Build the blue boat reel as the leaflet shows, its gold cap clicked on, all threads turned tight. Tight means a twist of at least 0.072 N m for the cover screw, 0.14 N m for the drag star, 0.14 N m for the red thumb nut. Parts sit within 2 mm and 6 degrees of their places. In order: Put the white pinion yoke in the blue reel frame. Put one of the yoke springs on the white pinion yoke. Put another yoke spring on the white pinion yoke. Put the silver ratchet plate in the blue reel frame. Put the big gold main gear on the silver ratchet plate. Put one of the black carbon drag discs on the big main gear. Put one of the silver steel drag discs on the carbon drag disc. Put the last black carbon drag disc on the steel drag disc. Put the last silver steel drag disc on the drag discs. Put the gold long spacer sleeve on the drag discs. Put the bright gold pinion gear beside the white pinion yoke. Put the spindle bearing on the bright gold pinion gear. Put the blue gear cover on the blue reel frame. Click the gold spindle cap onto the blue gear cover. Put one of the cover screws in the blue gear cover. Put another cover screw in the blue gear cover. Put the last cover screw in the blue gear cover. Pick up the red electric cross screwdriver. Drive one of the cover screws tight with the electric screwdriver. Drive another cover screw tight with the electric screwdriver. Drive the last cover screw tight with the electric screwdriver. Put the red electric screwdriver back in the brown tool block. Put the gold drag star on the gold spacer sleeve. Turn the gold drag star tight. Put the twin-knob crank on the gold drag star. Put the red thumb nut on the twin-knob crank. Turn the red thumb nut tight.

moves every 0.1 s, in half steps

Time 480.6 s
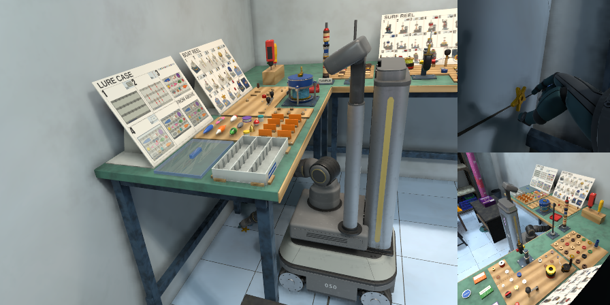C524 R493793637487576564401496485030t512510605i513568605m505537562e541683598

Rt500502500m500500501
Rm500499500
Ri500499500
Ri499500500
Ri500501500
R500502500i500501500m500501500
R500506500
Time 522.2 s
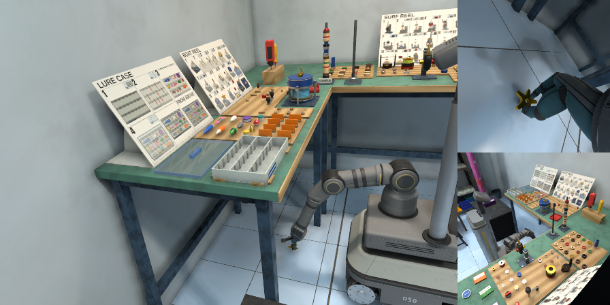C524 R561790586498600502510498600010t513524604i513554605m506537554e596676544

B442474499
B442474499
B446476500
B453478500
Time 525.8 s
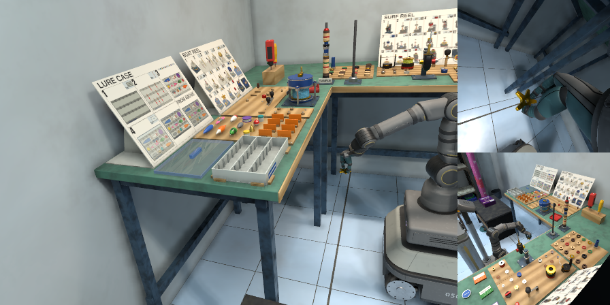C524 R614669567497600501483498599009t513524604i514553605m506537553e696601530

R507374495500492500500
R503396498499494498500
R503418498499494498500
R502448499
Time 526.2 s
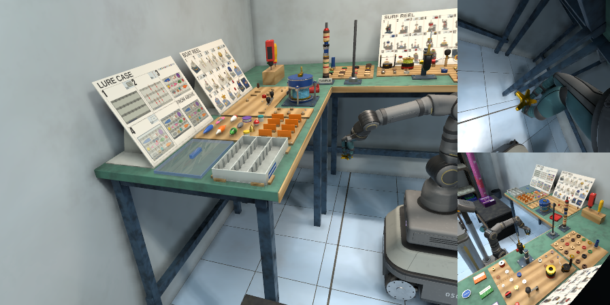C524 R614653566497600500480499598009t513524604i514553605m506537553e701601529

R500472500500498500500
hold
hold
hold
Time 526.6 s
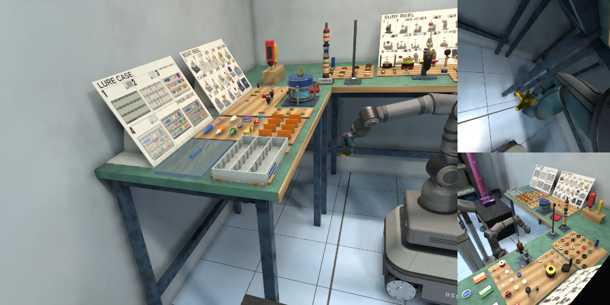C524 R614651566497600501479499598009t513524604i514553605m506537553e702602529

Rt503514496i501487496
hold
R501496502
R501490502e500492500
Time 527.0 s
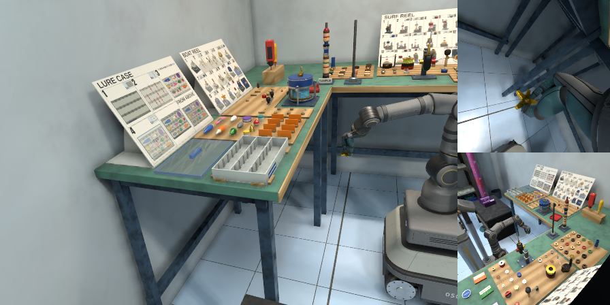C524 R614651566497600501479499598009t514524604i513553606m506537553e702602529

R501482502e500484500
R498472501e500472500
R498464501e498464501
R498456501e498454501
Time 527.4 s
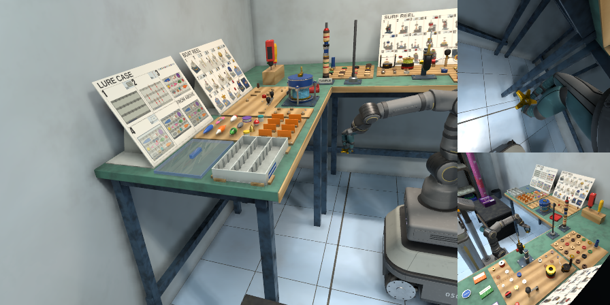C524 R614646566497600501479499598009t514524604i513553606m506537553e702598529

R500448500e500448500
R501440502e500444500
R501432502e500442500
R501432502e500442500
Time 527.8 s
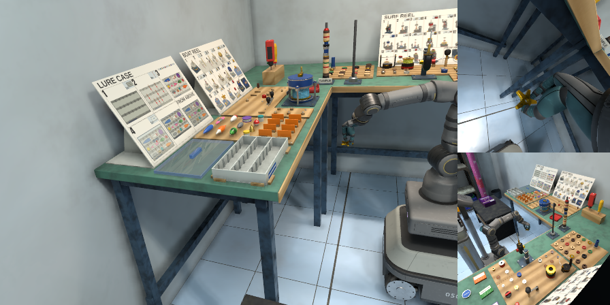C524 R614637566497600501479499598009t514524604i513553606m506537553e702590529

R500434500e500442500
R498440501t500514496e500442500
R498442501e500442500
R498442501e500442500
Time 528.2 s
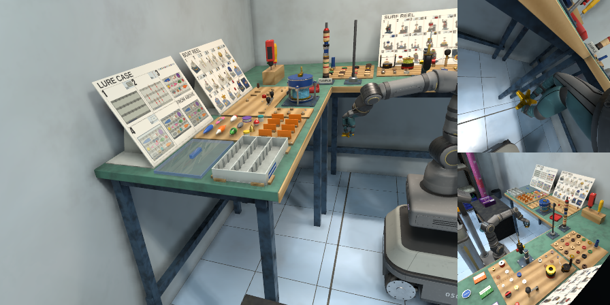C524 R614627566497600501479499598009t513524604i513553606m506537553e702581529

R500440500e500442500
R500440500e500442500
R500442500e500442500
R498444501e500442500
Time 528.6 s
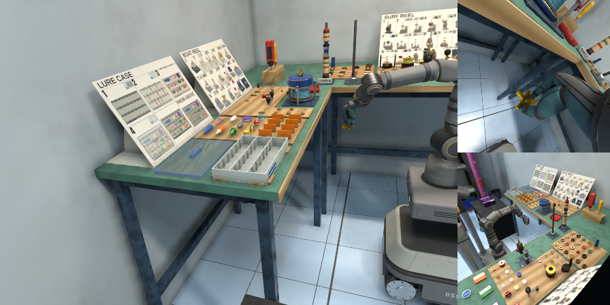C524 R614618566497600501479499598009t513524604i513553606m506537553e702572529

R499442503e500442500
R499442503e500442500
R499442503e500442500
R500440500e500442500
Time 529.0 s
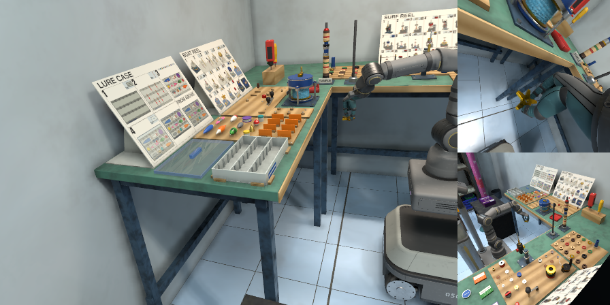C524 R614609566497600501479499598009t513524604i513553606m506537553e702563529

R500442500e500442500
R500442500e500442500
R498444501e500442500
R498444501e500442500
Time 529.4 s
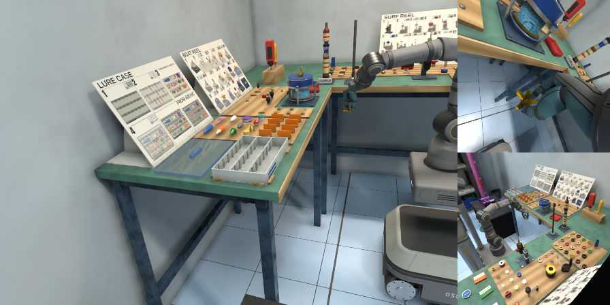C524 R614600566497600501479499598009t513524604i513553606m506537553e702554529

R499440503e500442500
R501440502e500442500
R501442502e500442500
R500444500e500442500
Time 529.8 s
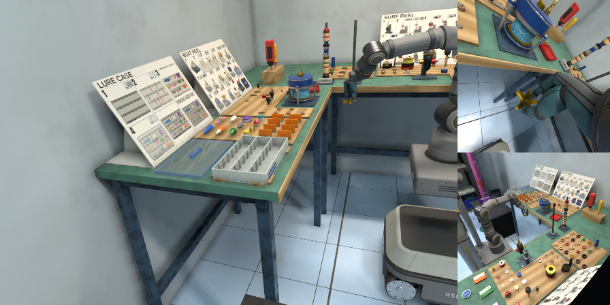C524 R615591566497600501479499598009t513524604i513553606m506537553e702545529

R498442501e500442500
R498442501e500442500
R498440501e500442500
R499440503e500442500
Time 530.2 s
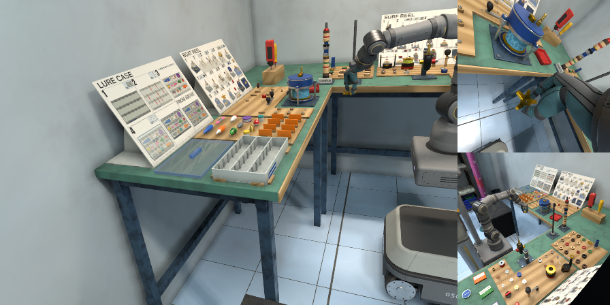C524 R614582566497600501479499598009t513524604i513553606m506537553e702536529

R501442502e500442500
R501444502e500442500
R500442500e500442500
R498442501e500442500
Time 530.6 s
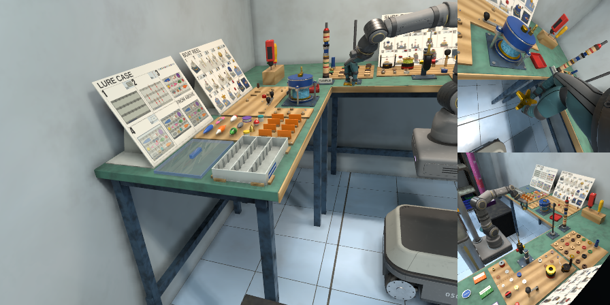C524 R615574566497600501479499598009t513524604i513553606m506537553e702527529

R498440501e500442500
R498442501e500442500
R499444503e500442500
R499442503e500442500
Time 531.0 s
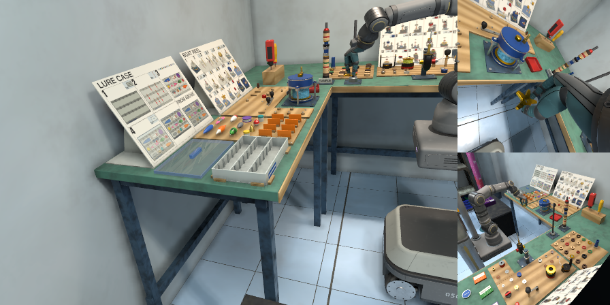C524 R614565566497600501479499598009t513524604i513553606m506537553e702518529

R501442502e500442500
R500442500e500442500
R500446500e500442500
R498452501e500442500
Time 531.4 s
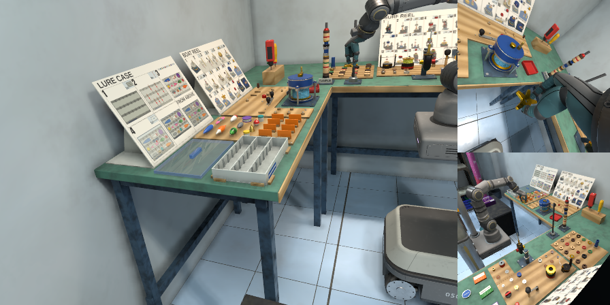C524 R614556566497600501479499598009t513524604i513553606m506537553e702509529

R499460503e500448500
R499468503e500460500
R501478502e500474500
hold
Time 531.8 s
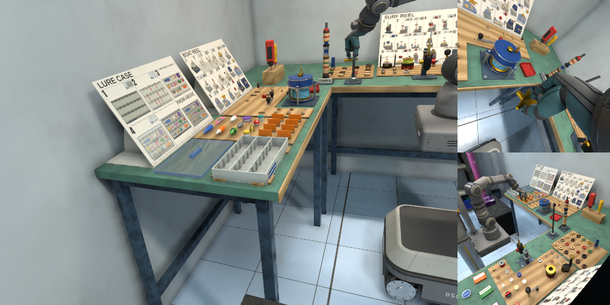C524 R614551566497600501479499598009t513524604i513553606m506537553e702502529

hold
hold
hold
B503498500
B512493500
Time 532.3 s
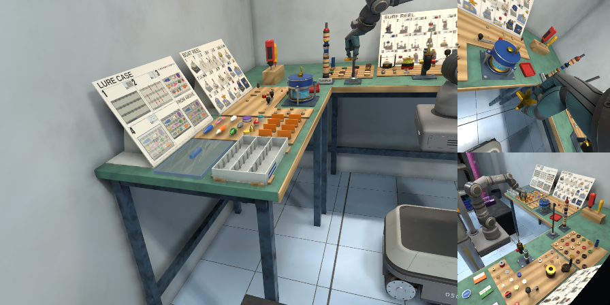C524 R614551566497600501479499598009t513524604i513553606m506537553e702502530

B526487500
B539481500
B548476500
B553473500
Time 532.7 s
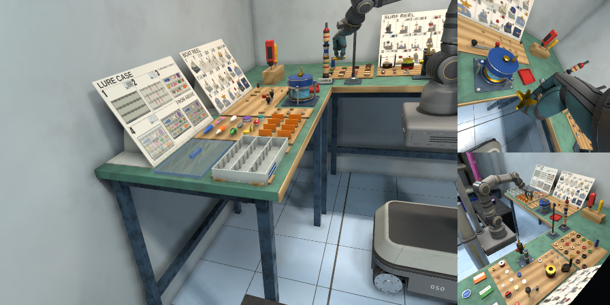C524 R604551579497600501479499598009t513524604i513553606m506537553e691502542

B554472500
B550475499
B542479499
B530485500
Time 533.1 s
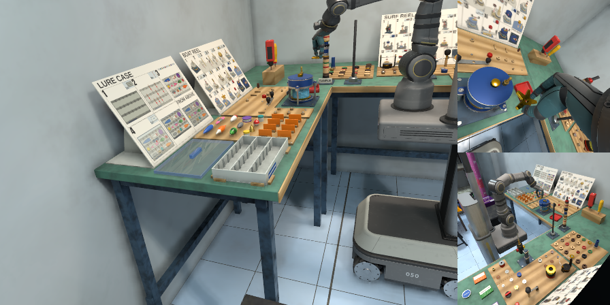C524 R589551597497600500480499598009t513524604i513553606m506537553e677502560

R502498499 B516491500
hold
hold
hold
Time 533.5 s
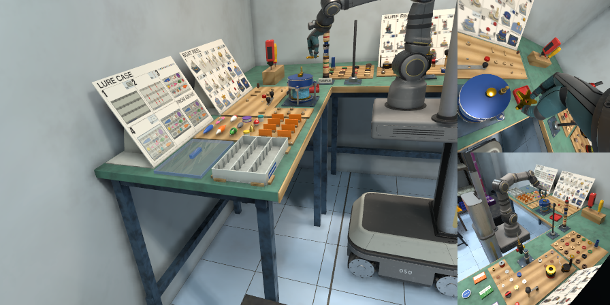C524 R587551600497600501480499598009t513524604i513553606m506537553e674502564

hold
R497500502500498500500
R486504505500486500500
R473508506500472500500t500514496
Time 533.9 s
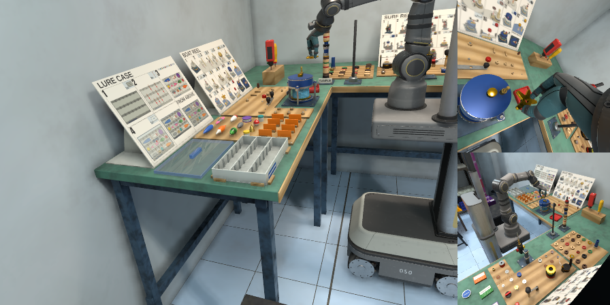C524 R586551601497600501476499597009t513524604i513553606m506537553e674502564

R462510509500460500500
R458512509500454500500
R456512510500452500500
R456516510500454500500
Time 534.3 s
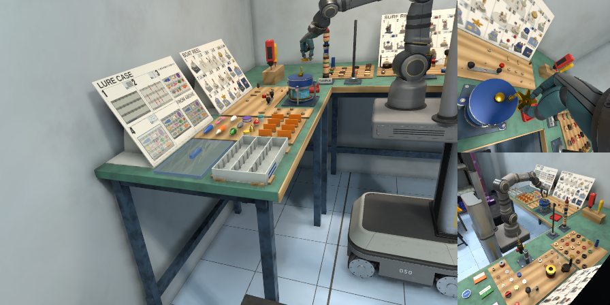C524 R579553602498600500454499589009t512524604i513553606m506537553e673502564

R462524509498462501500
R473530506499474503500
R483526504
R492516503
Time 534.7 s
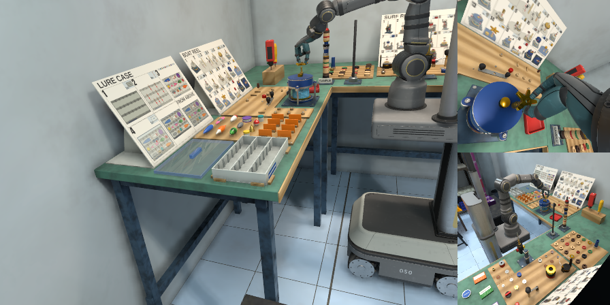C524 R575557602497600499442499581009t512524604i513553606m506537553e670502565

R497506502500498500500
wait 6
R499500503
hold
hold
R499500503
R499502503
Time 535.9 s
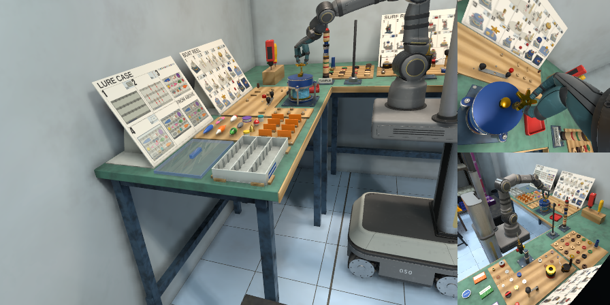C524 R574558602497600499442499581009t512524604i513553606m506537553e670502565

R499504503
R499506503
hold
R499506503
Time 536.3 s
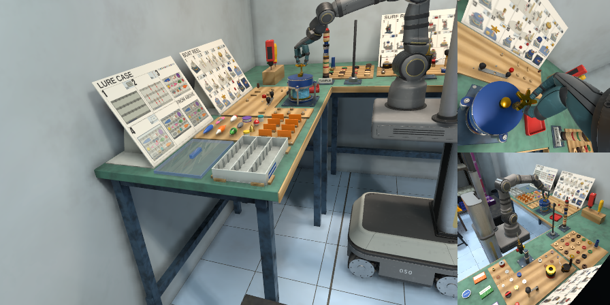C524 R574559603497600499442499581009t512524604i513553606m506537553e670502565

Rt502514496
R500506500
hold
R500506500
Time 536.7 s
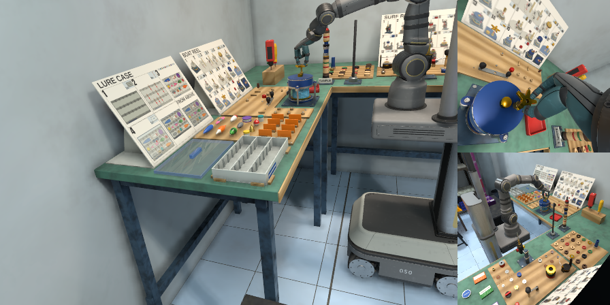C524 R574559603497600499442499581009t512524604i513553606m506537553e670502565

R499504503
R499504503
R499504503
hold
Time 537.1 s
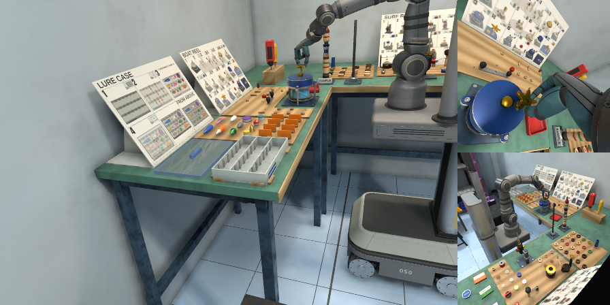C524 R574560603497600499442499581009t513524604i513553606m506537553e670502565

hold
hold
hold
R499502503
R498506501
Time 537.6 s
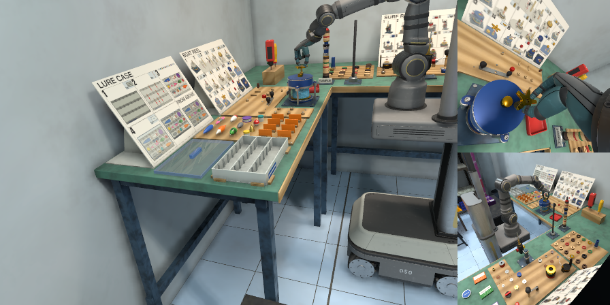C524 R574560603497600499442499581009t513524604i513553606m506537553e669502565

R498510501
R500510500
R500512500
R500512500
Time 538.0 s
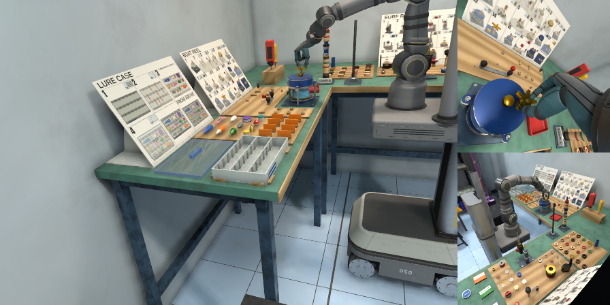C524 R574562602497600499442499581009t513524604i513553606m506537553e669502565

R501512502
R501510502
hold
hold
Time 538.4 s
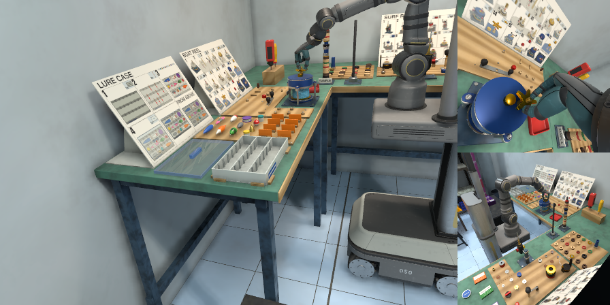C524 R575564603497600499442499581009t513524604i513553606m506537553e669502565

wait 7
Rt502513496
Rt501506498i501494498
Rt500499500i500501500
hold
Rt500499500i500502500
Rt500498500i500502500
R498500501t500497500i500503500
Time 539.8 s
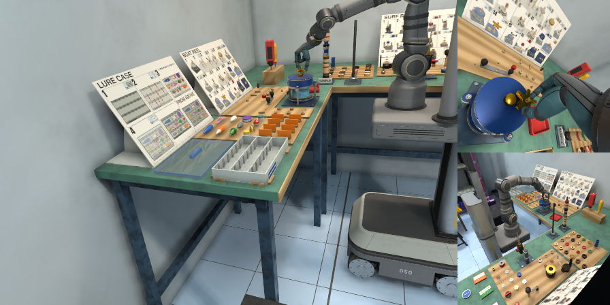C524 R575564603497600499442499581013t513522604i513556606m506537553e669502565

Rt500492500i500509500m500499504
Rt500493500i500507500m500499506
Rt500496500i500504500m500499506
Rm499500505
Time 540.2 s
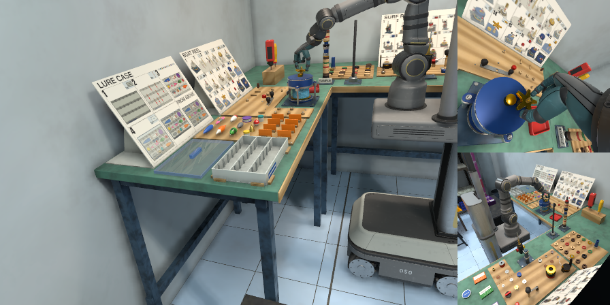C524 R575564602497600499442499581022t513515604i513563606m506536559e669502565

Rm499500504
hold
hold
R505474497501500502500
R510452490504500502500
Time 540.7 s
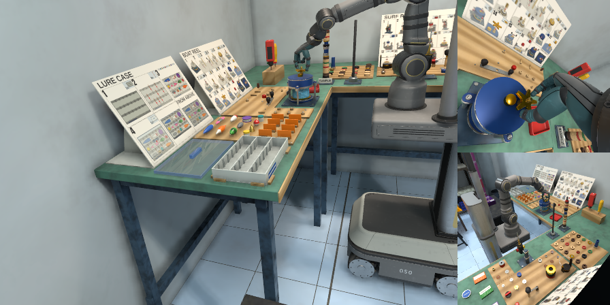C524 R575563602497600499442499581022t513515604i513563606m505536562e669502565

R520442479507500507500
R529452471510500508500
R526470475509500506500
hold
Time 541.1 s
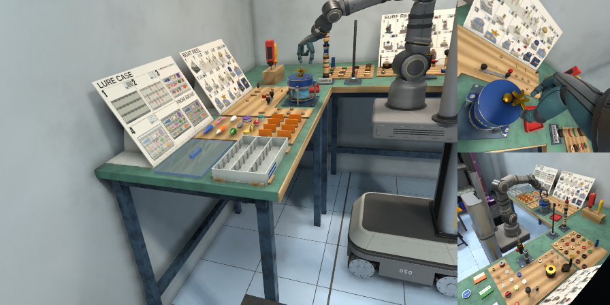C524 R578555599493600504442493581022t513515604i513563606m505536562e676502564

hold
hold
hold
hold
Rt513505500i500505500m500502503
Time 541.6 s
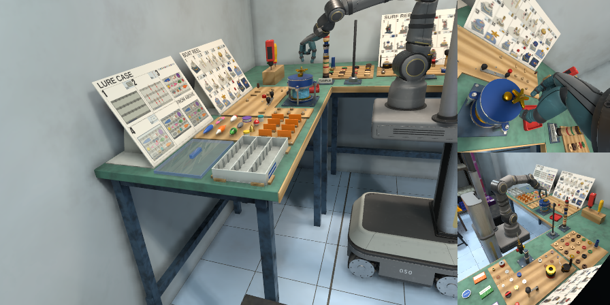C524 R579555598493600505442492581022t513516604i513563606m505536562e678502563

Rt534523494i502527496m499510527
Rt544541481i503546486m498546543
Rt533554467i506546480m498582526
Rt503556461i508533480m500584499
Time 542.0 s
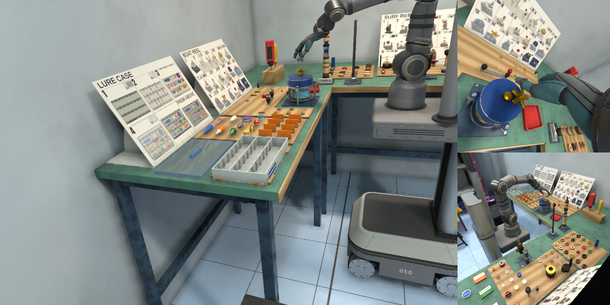C524 R579555598493600505442492581030t561558583i517609592m503592606e677502564

Rt491538472i507516487m501555481
Ri504504497m501517489
Rt494503499i499494505m500496503
Rt497489508i493468521m499465517
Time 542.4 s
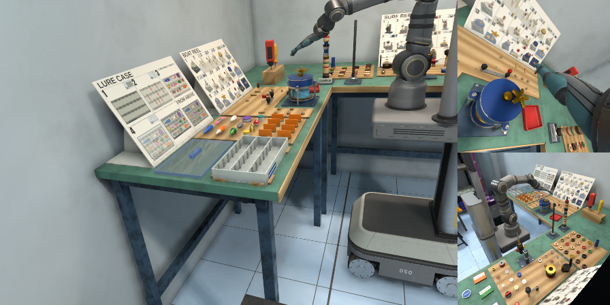C524 R579555598493600505442492581020t549586563i521615588m504622592e677502564

Rt492477511i492442522m500426503
Rt482466508i495435514m502420473
Rt472460497i499450503m502445458
Rt479471496i501473497
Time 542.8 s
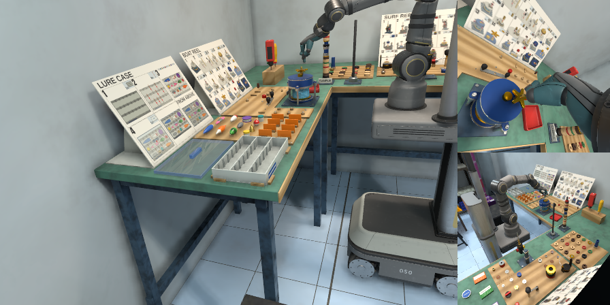C524 R579555598493600505442492581000t528550571i514548607m505538570e677502564

Rt487482497
Rt495494498i500496499m500499496
R499504503t498498499i500496499
R499520503t499499499i500499500
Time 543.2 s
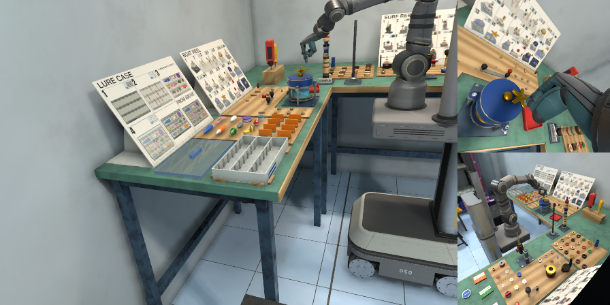C524 R579555598493600505442492581000t520538569i514542605m505537563e677502564

R498540504t499499499i500498499
R498554504t499499499
R496556501t499499499
R486542493i500501501
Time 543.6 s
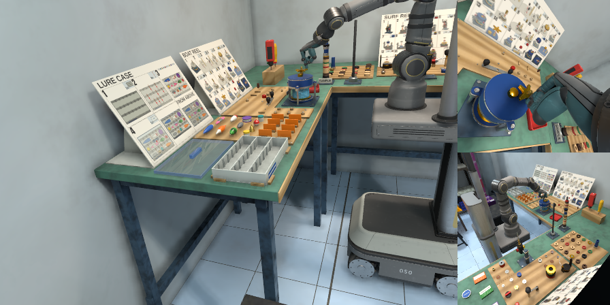C524 R579562598493600505442492581000t519537568i515538604m505536563e676502564

R473524485t499500500i500501500
R459510487
R451504495
R451502514
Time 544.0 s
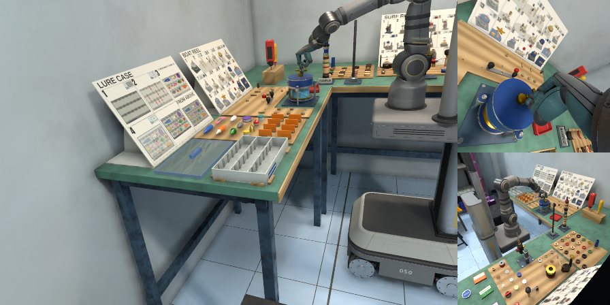C524 R573564596493600505442492581000t518537568i515538603m505536563e671502564

R459502528
R474500544
R491500550i499503501
R509500549
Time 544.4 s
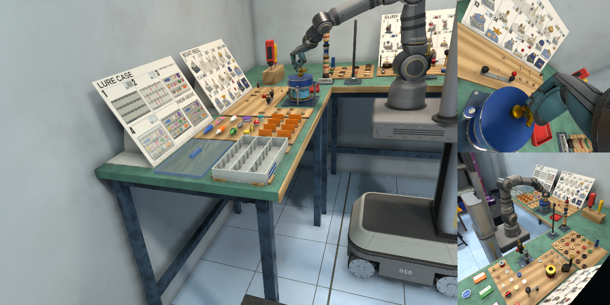C524 R569564602493600505442492581000t518537568i515538603m505536563e665502565

R525500544
R540500531i499504502
R547500516
R548500496
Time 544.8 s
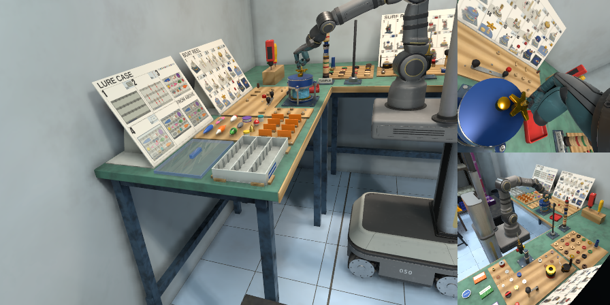C524 R575565606493600505442492581000t518537568i514543606m505536563e669502565

R544500480i500501500
R531498464i500498499
R516500455
R494500453i500497499
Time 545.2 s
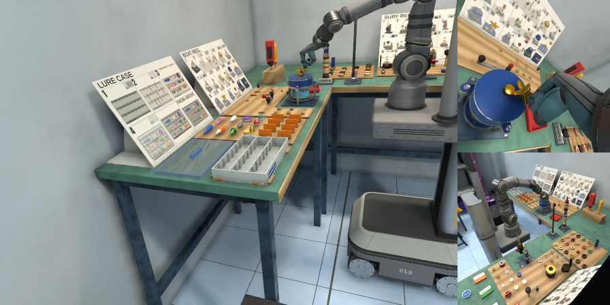C524 R579565601493600505442492581000t518537568i514541605m505536563e675502563

R478500457i500498499
R461500468
R453500484i500501500
R451500502i500502500
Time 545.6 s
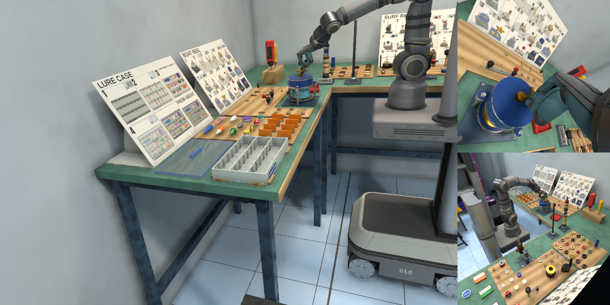C524 R574565597493600505442492581000t518537568i515537604m505536563e671502564

R455500519i499504501
R466500535i499505501
R478500546
R499500552i499506502
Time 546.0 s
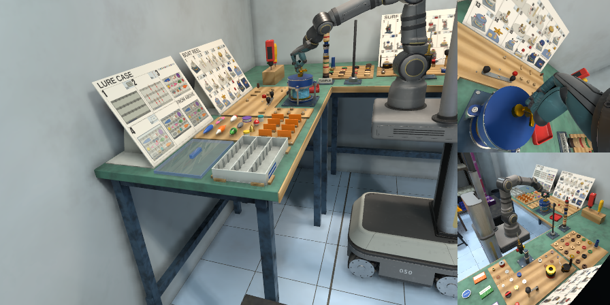C524 R569565601493600505442492581000t518537568i515538604m505536563e665502565

R517500549i499506502
R534500540i499504501
R544500526i499504501
R548498506
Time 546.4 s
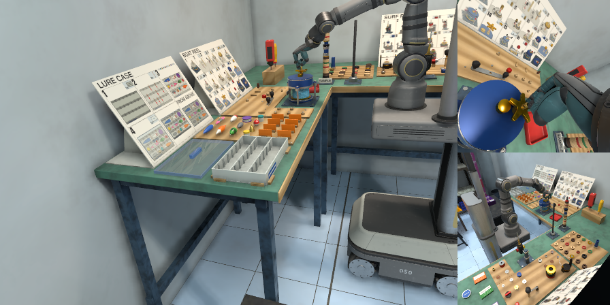C524 R574565607493600505442492581000t518537568i514541605m505536563e668502565

R548498489
R539500471i499503501
R525500459
R506500452i500501500
